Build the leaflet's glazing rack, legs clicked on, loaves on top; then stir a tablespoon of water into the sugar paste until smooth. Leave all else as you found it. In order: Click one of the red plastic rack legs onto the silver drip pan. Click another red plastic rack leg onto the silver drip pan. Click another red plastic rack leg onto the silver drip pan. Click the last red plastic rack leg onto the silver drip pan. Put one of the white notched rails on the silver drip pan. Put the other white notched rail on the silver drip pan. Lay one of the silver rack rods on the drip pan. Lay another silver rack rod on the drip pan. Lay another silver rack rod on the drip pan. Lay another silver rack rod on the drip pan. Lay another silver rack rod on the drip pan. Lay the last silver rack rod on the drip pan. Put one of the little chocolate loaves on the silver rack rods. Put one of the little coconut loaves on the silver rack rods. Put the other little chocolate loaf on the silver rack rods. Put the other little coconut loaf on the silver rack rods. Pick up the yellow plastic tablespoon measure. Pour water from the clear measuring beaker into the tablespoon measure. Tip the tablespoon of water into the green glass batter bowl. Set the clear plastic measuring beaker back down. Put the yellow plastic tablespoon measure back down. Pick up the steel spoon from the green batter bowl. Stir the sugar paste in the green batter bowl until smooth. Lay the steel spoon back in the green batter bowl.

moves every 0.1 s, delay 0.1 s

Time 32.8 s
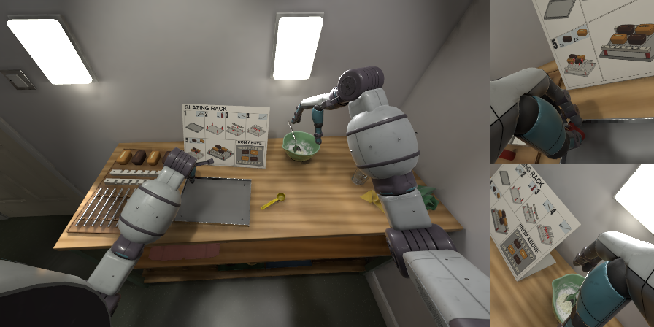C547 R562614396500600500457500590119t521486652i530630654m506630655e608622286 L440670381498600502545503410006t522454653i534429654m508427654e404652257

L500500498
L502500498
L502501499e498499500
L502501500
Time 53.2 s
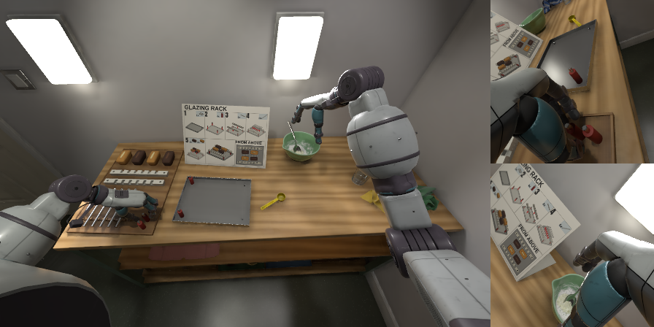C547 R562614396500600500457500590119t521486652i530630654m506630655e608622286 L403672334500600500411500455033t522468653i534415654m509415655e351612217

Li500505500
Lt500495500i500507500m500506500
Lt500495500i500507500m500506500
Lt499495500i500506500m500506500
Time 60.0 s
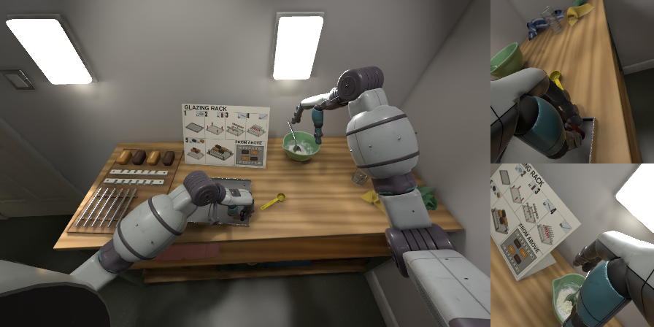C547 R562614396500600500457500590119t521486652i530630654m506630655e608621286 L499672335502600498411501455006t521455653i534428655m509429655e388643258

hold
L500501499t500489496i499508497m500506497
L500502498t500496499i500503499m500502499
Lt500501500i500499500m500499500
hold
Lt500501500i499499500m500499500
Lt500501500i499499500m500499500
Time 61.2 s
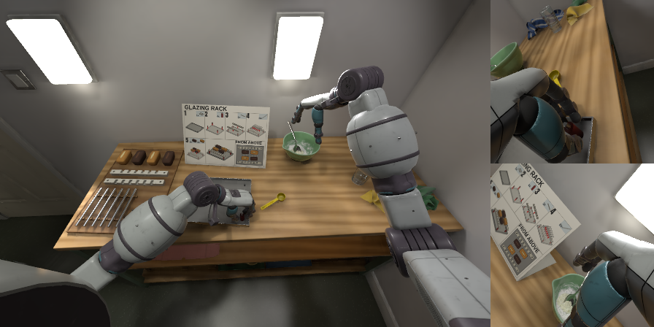C547 R562614397500600500457500590119t521486652i530630654m506630655e608621286 L499673335502600498411501455028t521465653i534417654m509416654e388643258

L499472500m500496500e501498509
L492456499i500498500e494492514
L481448499m500501500e484484515
L463455496e469476503
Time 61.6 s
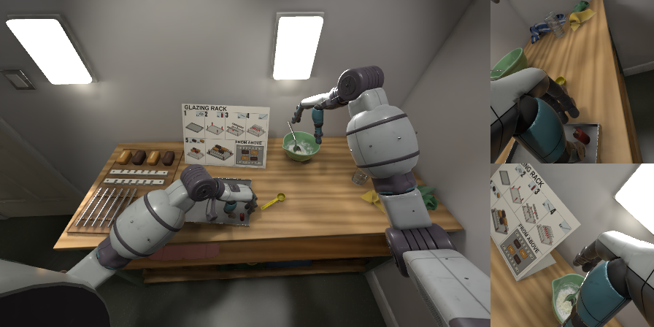C547 R562614396500600500457500590119t521486652i530630654m506630655e608621286 L497662335502600498411501455042t522472653i534410655m509410654e387642261

L447469495e455469489
L438483493e448464475
L436490495500500501500e447461469
L434495496e449457463
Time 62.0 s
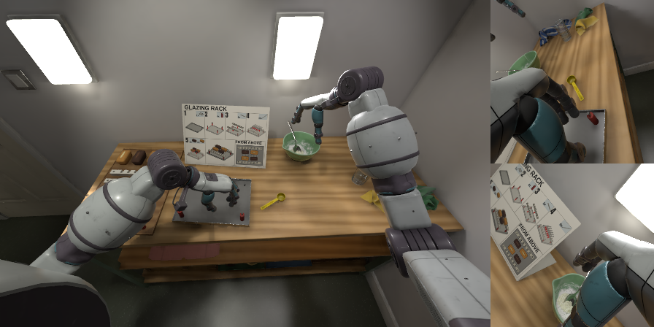C547 R562614397500600500457500590119t521486652i530630654m506630655e608621286 L475647333502600499411501455042t522473653i534410655m509410654e365626254

L433499495e453455460
L434499496e460457459
L435500496500500501500e472467458
L435503495e485482454
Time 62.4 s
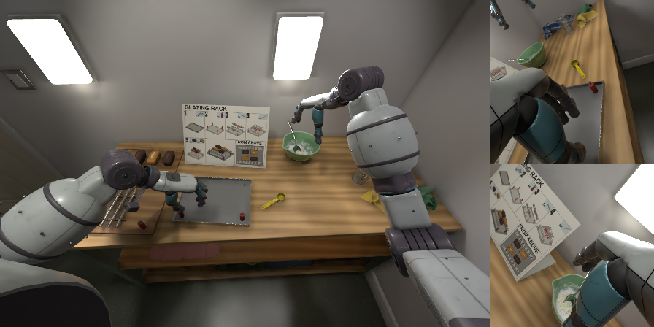C547 R562614397500600500457500590119t521486652i530630654m506630655e608622286 L451646331502600499411501455042t522473653i534410655m509410654e351612241

L434505493500500501500e492489453
L434508494e496492458
L435512496e499495465
L439518497500500502500
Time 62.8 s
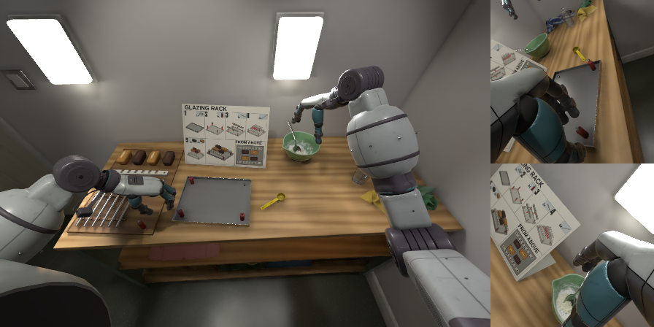C547 R562614397499600500457500590119t521486652i530630654m506630655e608622286 L421648328502600500411502455042t522473653i534410655m509410654e348607218

L445525495
L464529495
L483527498
L495520500
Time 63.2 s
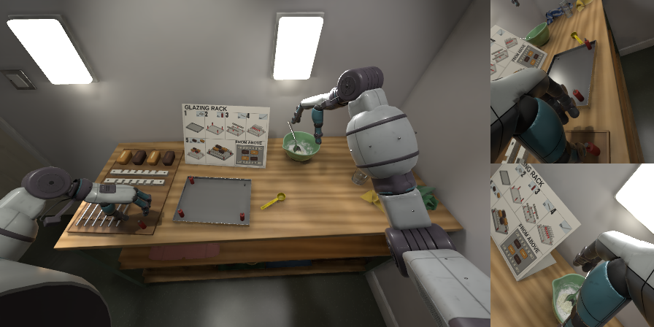C547 R562614397500600500457500590119t521486652i530630654m506630655e608621287 L403657327501600500411501455042t522473653i534410655m509411654e350608211

L499512500
hold
hold
hold
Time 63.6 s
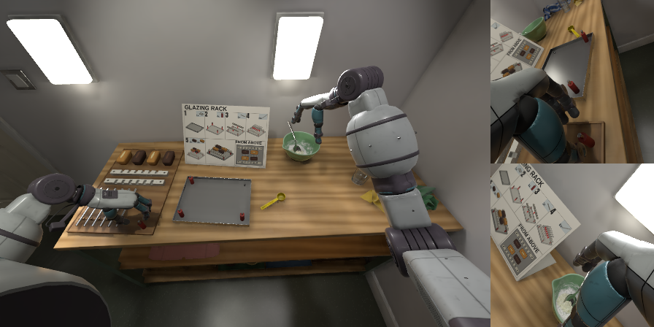C547 R562614397500600500457500590119t521486652i530630654m506630655e608621286 L402662327500600500411500455042t522473653i534410655m509411654e350609210

L499506499t500497500i500503500m500504500
L499512499t500499500i500501500m500501500
L499515499t500493499i500503499m500503499
L498514500t500499500i500502500m500502500
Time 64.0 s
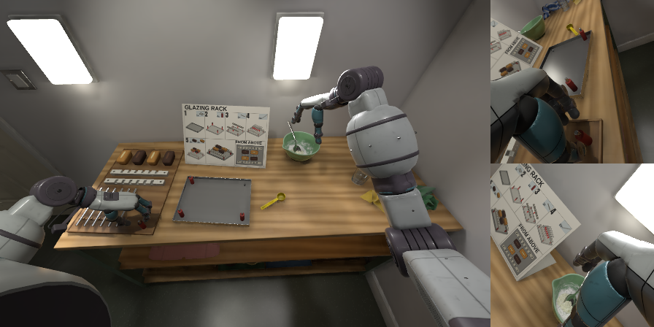C547 R562614397500600500457500590119t521486652i530630654m506630655e608621286 L402665327500600500411500455039t522471653i534412655m509413654e350609210

L498514500t500498500m500502500
L499514500t500493499i499504500m500504499
L500512499t500500501i500501500m500501500
L500509499t500497500i500502500m500502500
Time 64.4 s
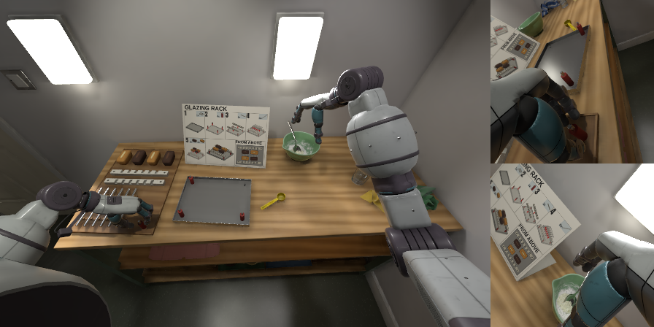C547 R562614397500600500457500590119t521486652i530630654m506630655e608621286 L401671326500600500411500455029t522465652i533416654m509416654e352611210

L500505500t499504501i500499500m500499501
Lt500502500
Li500499500
Lm500499500
Lt500498500i500501500m500502500
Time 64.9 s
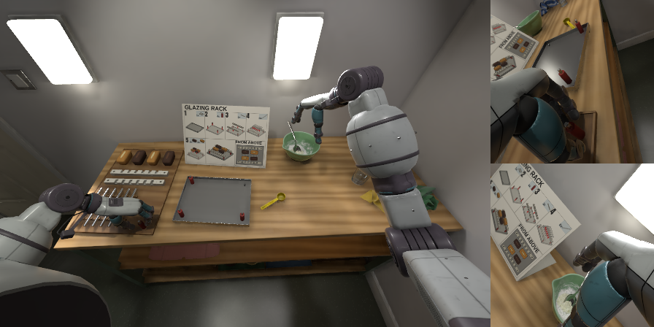C547 R562614397500600500457500590119t521486652i530630654m506630655e608621286 L401672326500600500411500455033t521469653i533415654m509415655e352612210

Lt500495500i500504500m500505500
hold
Lt500496500i500504500m500505500
Lt500496500i500504500m500505500
Li500504500m500505500
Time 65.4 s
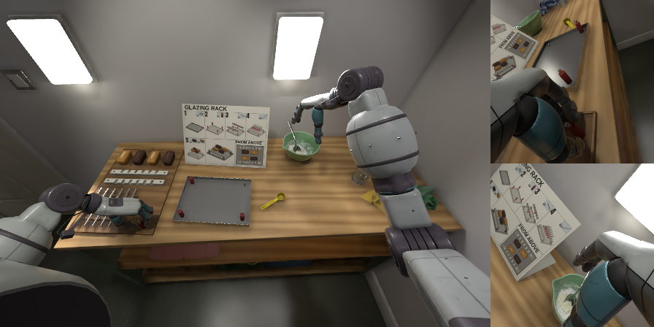C547 R562614397500600500457500590119t521486652i530630654m506630655e608621286 L401672326500600500411500455023t522463653i533420654m509421655e352612210

Lt500496500i500504500m500505500
Lt500496500i500504500m500505500
Lt500496500i500504500m500505500
Lt500496500i500504500m500505500
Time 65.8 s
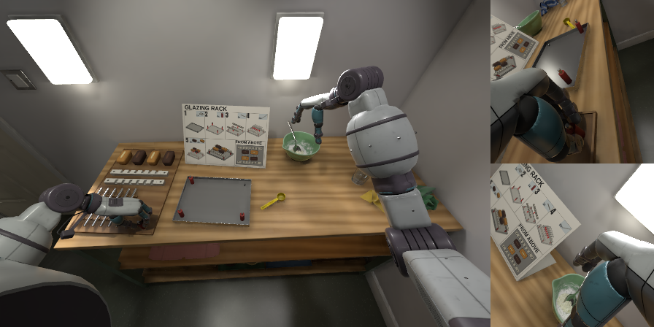C547 R562614397500600500457500590119t521486652i530630654m506630655e608621286 L401672326500600500411500455013t522459653i533425654m509427655e352612210

Lt499501500i500505500m500501500
Lt500497499i500501500m500502499
L500498500t500490497i499503499m499505498
L500487499t502483495i499505498m499508497
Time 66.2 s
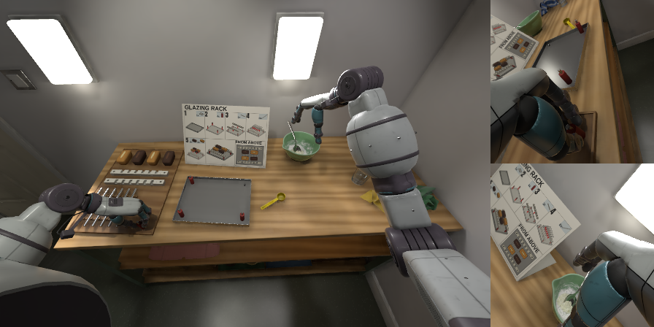C547 R562614397500600500457500590119t521486652i530630654m506630655e608622286 L401672326500600500411500455011t522459653i534427655m509429655e352612210

L500472500t501487496i499505498m499506497
L506456502i499506498m500506497
L514449506t500488497i499507498m500506497
L529457513t501487496i499508497m500507497
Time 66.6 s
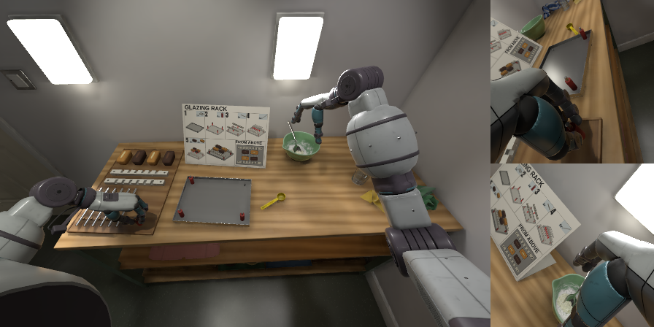C547 R562614397500600500457500590119t521486652i530630654m506630655e608621287 L403659327500600500411500455007t522456653i534426655m509431654e349607212

L543471521t501485495i499509497
L551485525t501484495i498509497m499508497
L553492526m499508496
L549496525e498495549
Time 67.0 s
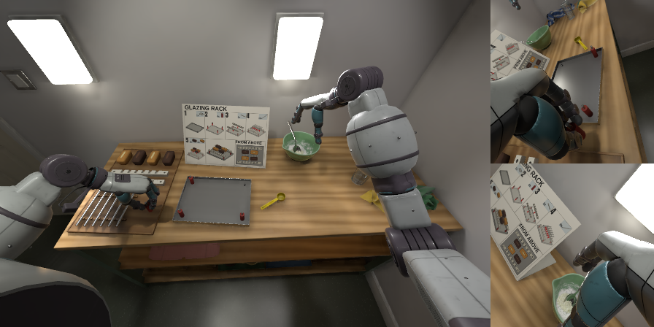C547 R562614397500600500457500590119t521486652i530630654m506630655e608621286 L420648335499600499411499455006t522456653i534427655m509431655e346604230

L544496523e502498546
L542496522e510509542
L543497523e519521539
L544498524e526527539
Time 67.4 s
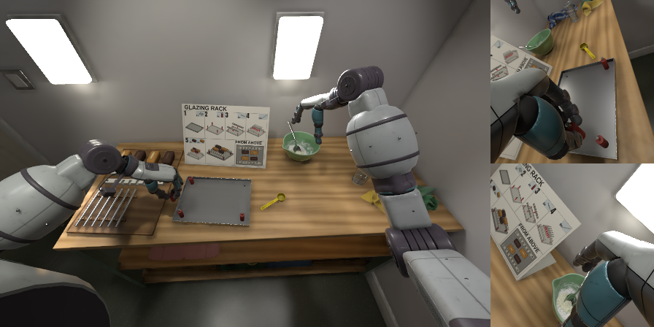C547 R562614396500600500457500590119t521486652i530630654m506630655e608621286 L439646344499600499411499455006t522456653i534427655m509431654e349606249

L548499525e533531541
L552501526e539533543
L554502527e543532543
L554504528e545529541
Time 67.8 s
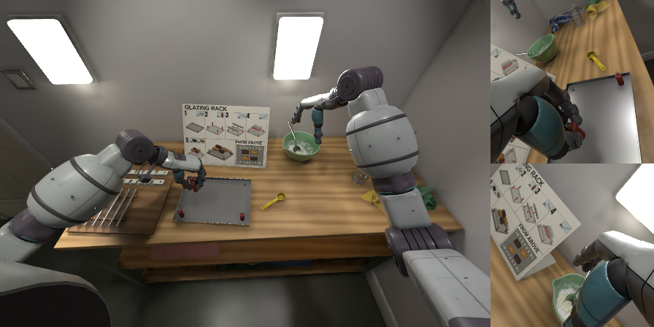C547 R562614397500600500457500590119t521486652i530630654m506630655e608621287 L459646356500600499411500455006t522456653i534427655m509431654e365620268

L554505528e546526539
L554505528e547522538
L553505527e548518536
L552506527
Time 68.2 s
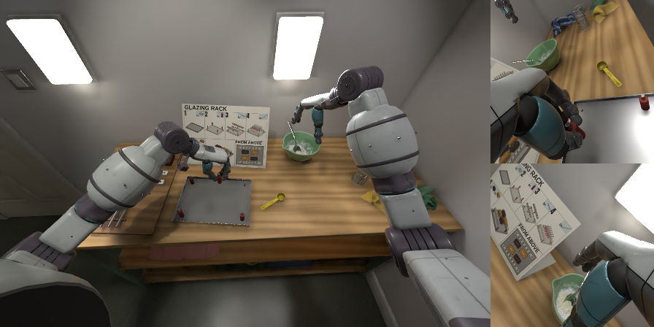C547 R562614396500600500457500590119t521486652i530630654m506630655e608621286 L481648367500600499411500455006t522456653i534427655m509431654e384629284

L548515524
L543527520
L528534512
L512532506
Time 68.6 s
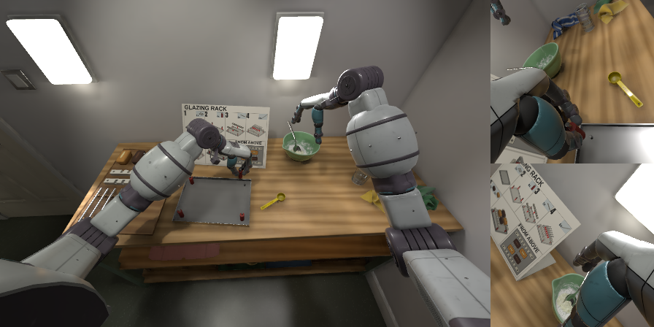C547 R562614396500600500457500590119t521486652i530630654m506630655e608621286 L500656377500600499411499455006t522456653i534427655m509431654e400634292

L501523502
L498513500
L498505499t500486496m500506498
Lt499490497i499507498m500504499
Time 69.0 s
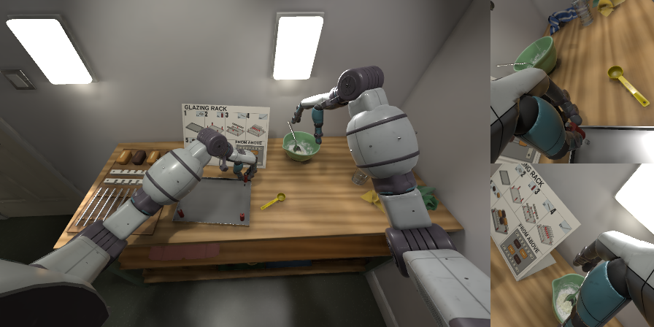C547 R562614396500600500457500590119t521486652i530630654m506630655e608621286 L502664378500600500411500455006t522456653i534427655m509431654e401635291

Lm500504498
hold
L499501500
L498508502498500499500
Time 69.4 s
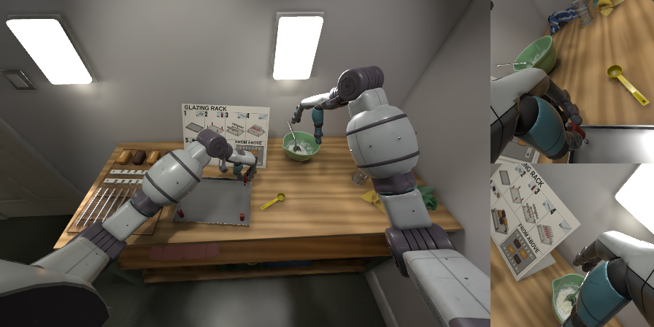C547 R562614396500600500457500590119t521486652i530630654m506630655e608621286 L502664378500600500411500455007t522456653i534427655m509431655e401635290

L498516504496500498500
L499516504496500498500
L500511502
L500505501
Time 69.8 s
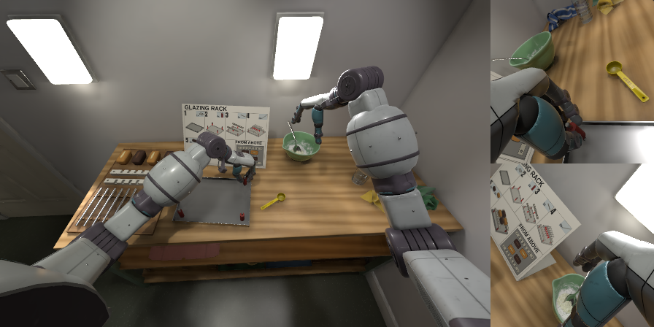C547 R562614396500600500457500590119t521486652i530630654m506630655e608621286 L501669379502600496411500455007t522456653i534427655m509431655e402636290

L499503501
L498502500t500489497i498508497m500505498
L498502499t500488496m500506498
L499502498t501486495m499506497
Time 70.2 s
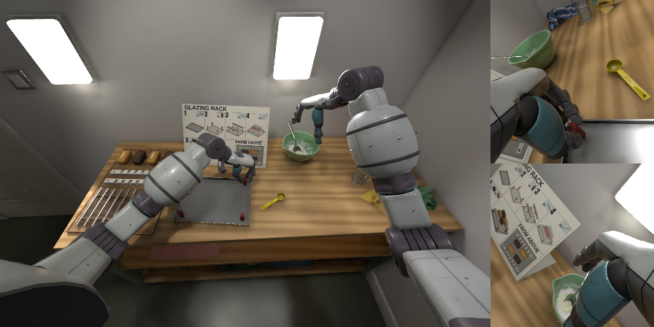C547 R562614397500600500457500590119t521486652i530630654m506630655e608622287 L501670379503600496411500455007t522456653i534427655m509431655e402636290

L500501498t500489497i498507498m500505498
L501500498
L502500499
Lt500488496i499508497
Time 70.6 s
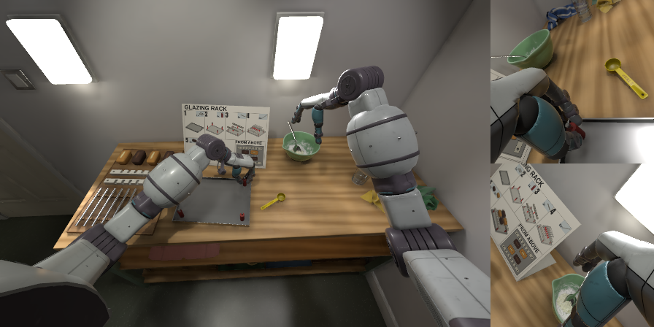C547 R562614396500600500457500590119t521486652i530630654m506630655e608621286 L501671378503600496411500455007t522456653i533427655m509431655e401637289

L502501501t501487496i499509497
L501501501t501485495i498509496m499506497
L500501501t501484495m499507497
L499501500
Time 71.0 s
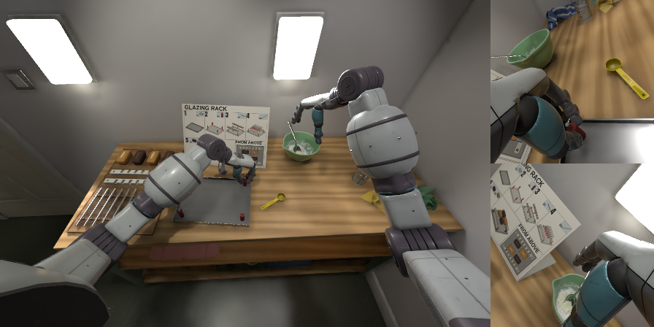C547 R562614396500600500457500590119t521486652i530630654m506630655e608621286 L501671379502600496411500455006t522456653i534427654m509431655e402637289

L499503499t501489497i499507498m500504498
L499506499t500490497
L500508500
Lt500489496i498508497
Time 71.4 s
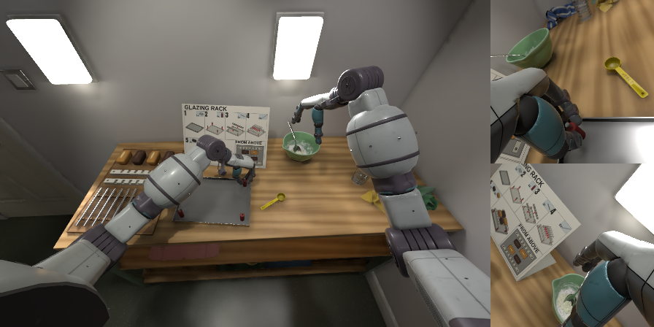C547 R562614396500600500457500590119t521486652i530630654m506630655e608621286 L501672379503600496411500455007t522456653i534427654m509431654e402637289

L500505500t501487496i498508497m500505498
Lt501485495i498509497m500506498
Lt501484495
Li498509497
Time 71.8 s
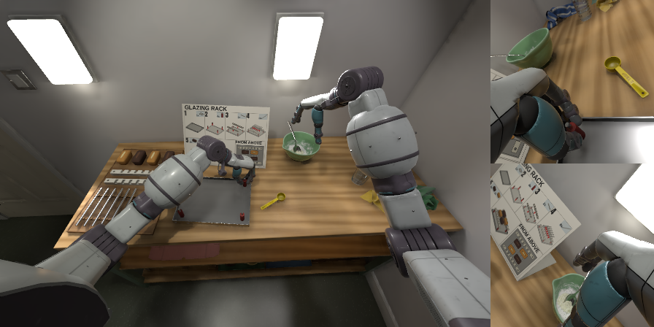C547 R562614397500600500457500590119t521486652i530630654m506630655e608622287 L501673379503600496411501455006t522456653i534428654m509431654e402637289

L500501500
L500498500
L500497500
hold
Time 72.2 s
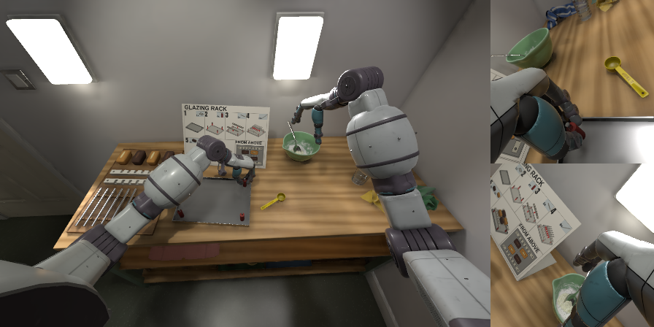C547 R562614396500600500457500590119t521486652i530630654m506630655e608622286 L501672378502600496411500455006t522456653i534427654m509431655e402637288

hold
hold
L501499500t501487496i498508497m500505497
Lt500495499i499503499m500502499
L501500500t500501500i500499500m500499500
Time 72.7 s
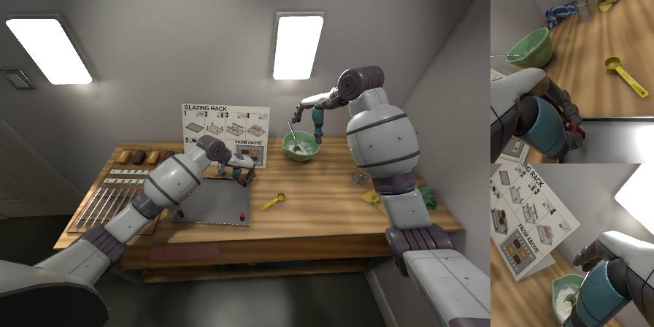C547 R562613396500600500457500590119t521486652i530630654m506630655e608621286 L501672379502600496411500455007t522457653i534427654m509431654e402637289

hold
Li500499500m500499500
Lt500500499i500499500m500498500
Lt500502499i500497500m500496500
L500500499t500506500i500493500m500490500
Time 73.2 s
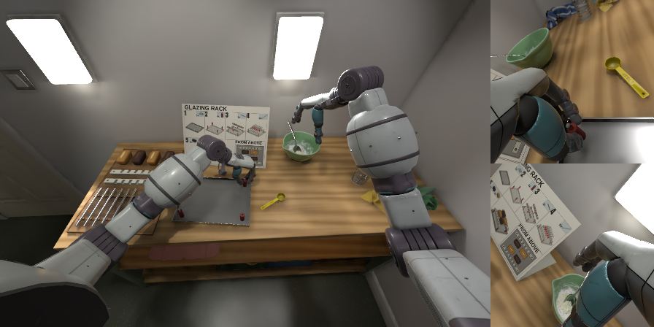C547 R562614396500600500457500590119t521486652i530630654m506630655e608621286 L501672379502600496411500455011t522459653i534425655m509430654e402637289

Lt500510500i500491500m500486500
L500498500t500511500i500490500m500487500
L499487500t500506500i500494500
L497473500i500498500m500497500
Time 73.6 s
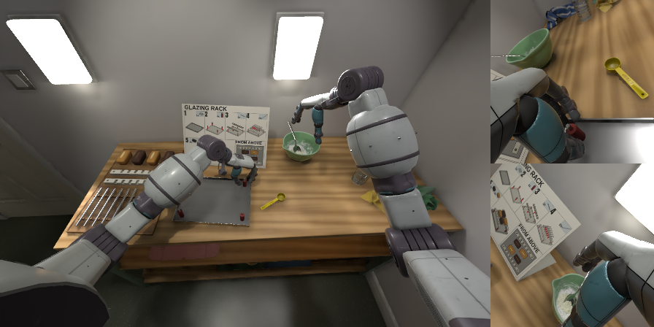C547 R562614396500600500457500590119t521486652i530630654m506630655e608622286 L501670378502600496411500455036t522470653i534414655m509414654e402636289

L492458501500498501500
L483452501500495501500
L467458504500492500500e479488499
L451473506499489500500e472490489
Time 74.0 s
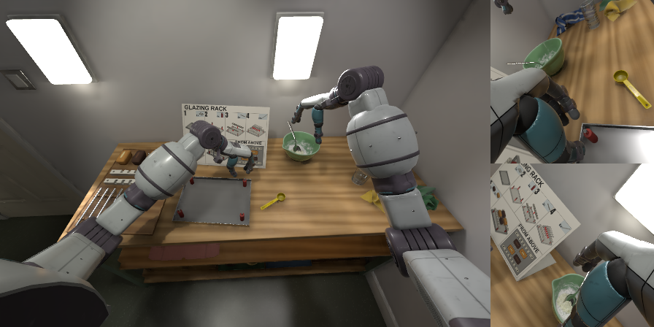C547 R562614397500600500457500590119t521486652i530630654m506630655e608621286 L496654379502600497413500451036t522470653i534414655m509413654e398632292

L441485509499486501500
L438491510500485501500
L437495508500485501500
L437495506500486501500
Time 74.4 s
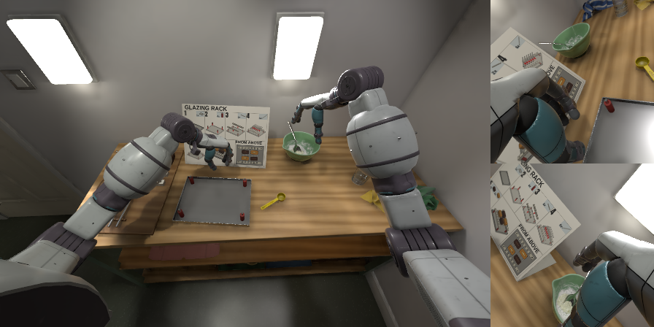C547 R562614397500600500457500590119t521486652i530630654m506630655e608622286 L472648382502600497424500435036t522470653i534414655m509413654e385628286

L438494506501486501500
L439495507501485501500
L439498508500485501500e475489477
L438500508500485501500e478489478
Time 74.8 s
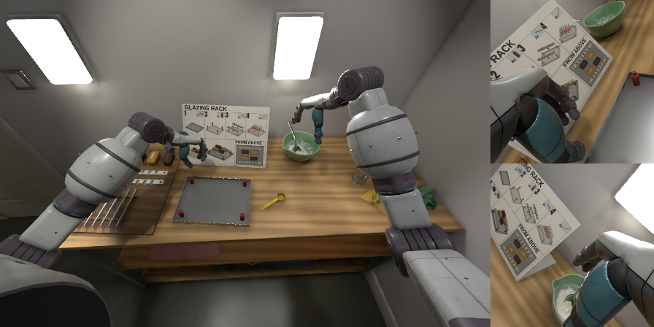C547 R562614397500600500457500590119t521486652i530630654m506630655e608622286 L443646386502600498442500419036t522470653i534414655m509413654e369621273

L439502507500485501500e479489477
L439503507501486501500e480489478
L440504506501486502500e483490480
L441505507500485502500e486492483
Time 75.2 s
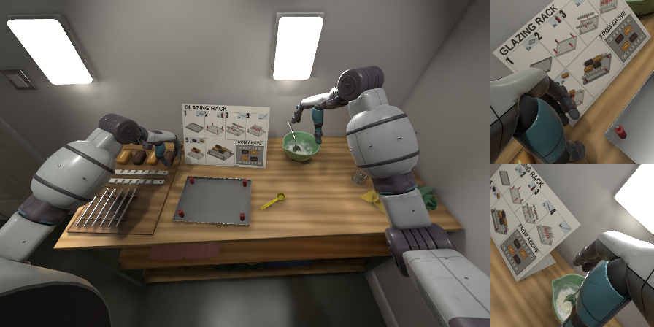C547 R562614397500600500457500590119t521486652i530630654m506630655e608622286 L417647388502600499460500408036t522470653i534414655m509413654e361617264

L442504508500485501500
L443507508500485501500
L441507509501486502500
L440509510501486502500
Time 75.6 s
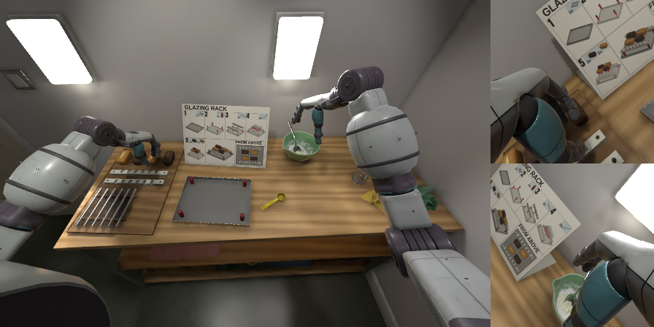C547 R562614396500600500457500590119t521486652i530630654m506630655e608622286 L396649391502600499478499402036t522470653i534414655m509413654e357615260

L443518508501486501500
L451529504500488501500
L469532502500493501500
L488530502501497501500
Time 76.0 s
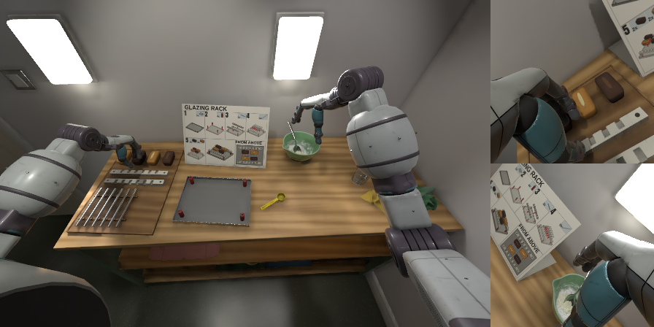C547 R562614396500600500457500590119t521486652i530630654m506630655e608622286 L373658394501600499496499400036t522470653i534414655m509413654e356615256

L499521502
L501512501
L501503500500500501500
hold
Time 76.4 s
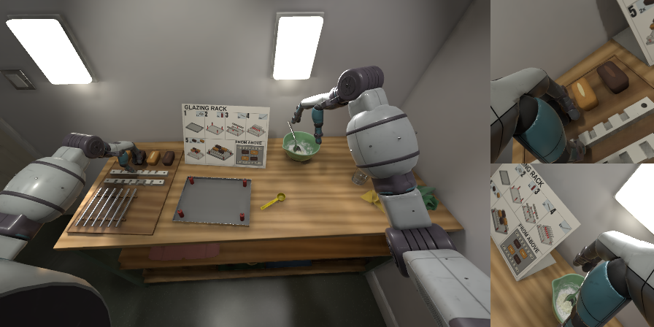C547 R562614396500600500457500590119t521486652i530630654m506630655e608621286 L372664394500600500497500400036t522470653i534414655m509413654e358617255

hold
hold
L500508501
L500515501
L500519500
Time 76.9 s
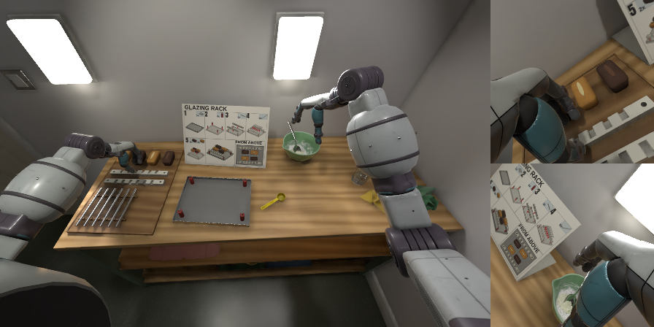C547 R562614397500600500457500590119t521486652i530630654m506630655e608622286 L372666394500600500497500400036t522470653i534414655m509413654e359618255

L500517500
L500517500
L501517500
L500514500
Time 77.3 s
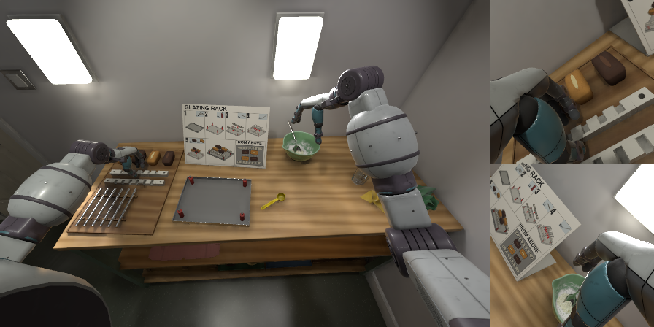C547 R562614397500600500457500590119t521486652i530630654m506630655e608621286 L372674394500600500497500400036t522470653i534414655m509413654e361621255

L500509500
L500504501
L500501500
hold
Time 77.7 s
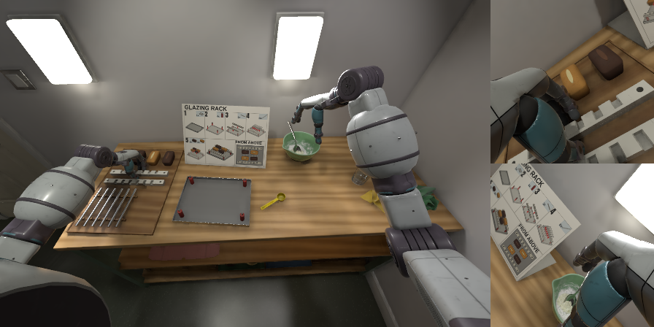C547 R562614396500600500457500590119t521486652i530630654m506630655e608621286 L372677394500600500497500400036t522470653i534414655m509413654e361621255

hold
Lt500499500i500502500m500502500
Lt500495500i500505500m500505500
hold
Li500505500m500505500
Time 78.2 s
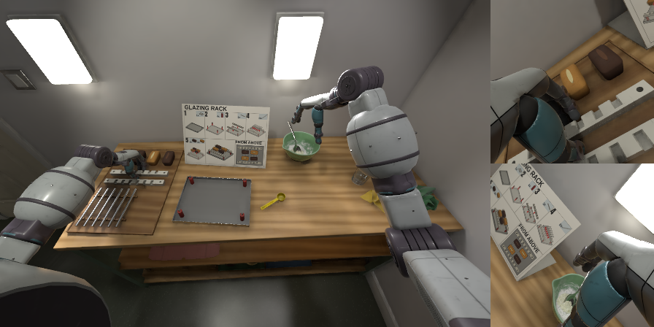C547 R562614396500600500457500590119t521486652i530630654m506630655e608621286 L372677394500600500497500400031t522468653i534417655m509417655e361621255

L500498500t500497500i500505500m500505500
L499487501t500497500i500505500m500505500
L499473501t499497500i500505500m500505500
L501455500t499501500i500501500m500505500
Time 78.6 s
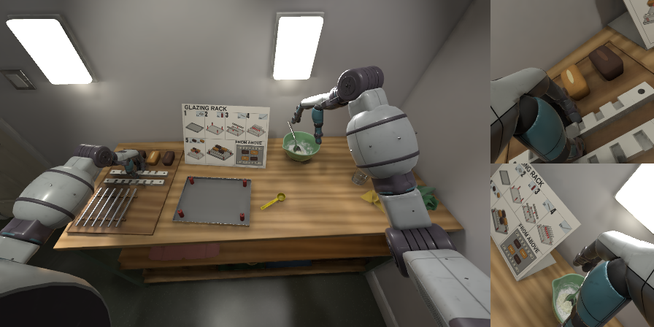C547 R562614396500600500457500590119t521486652i530630654m506630655e608621286 L372673394500600500497500400021t522464653i534423655m509422655e360619255

L505447496i500499500m500505500
L516447490m500505500
L529456482m500505500
L541472476m500505500e498501490
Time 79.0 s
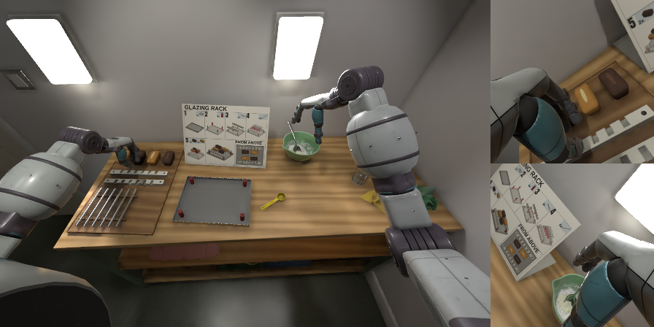C547 R562614397500600500457500590119t521486652i530630654m506630655e608622286 L377653392500600501497501400019t521465653i534423655m509429655e355613254

L549486472499501500500m500506500e503508488
L553495471t501496499i500502499m500502499
L553497471t501488497i499506498m499504497
L553498471t500497500i500503500m500502500
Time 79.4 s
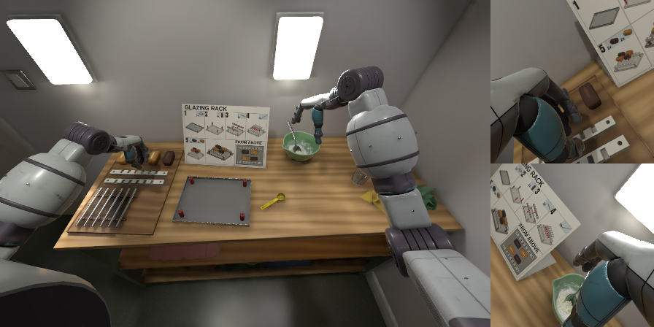C547 R562614397500600500457500590119t521486652i530630654m506630655e608622286 L394647382499600501497501400016t521465653i534423654m509434655e356616250

L554498470499501499500t500498501i500502501
L555498470t500501502i500502501
L555499470t500497501i500504500
L555501470t500495500i500505500
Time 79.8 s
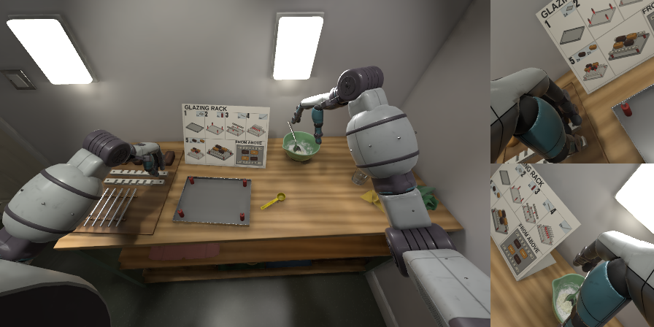C547 R562614397500600500457500590119t521486652i530630654m506630655e608621286 L416646370500600500496500400008t521460653i534427655m509436655e360622247

L554503470t500494500i500505500
L553504469t500494500i500505500
L551503468500501500500t500495500i500504500
L551503468t500495500
